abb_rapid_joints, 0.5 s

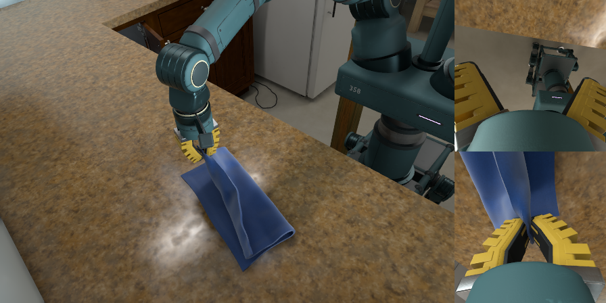R joints -1 59 4 50 -24 75 -65, 719 -177 80, -1 0 -100, 97 -25 -1, 2. L joints 0 8 -2 104 -21 68 7, 475 278 228, 0 0 -100, 0 -100 0, 87. Torso joints 100. Camera 974 227 550, -44 -55 -71, -72 69 -9
T_ROB_R: MoveAbsJ [-1.3,58.8,4.2,49.5,-24.4,74.9,-64.6], vmax, fine, tool0;
T_ROB_R: g_MoveTo 2.1;
T_ROB_L: MoveAbsJ [-0.4,8.4,-1.9,104.2,-21.4,68.3,6.5], vmax, fine, tool0;
T_ROB_L: g_MoveTo 87.0;
Set_torso [100.4];

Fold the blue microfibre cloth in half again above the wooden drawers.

T_ROB_R: MoveAbsJ [-1.0,59.6,4.5,48.9,-24.7,74.6,-66.7], vmax, fine, tool0;
T_ROB_R: g_MoveTo 2.3;
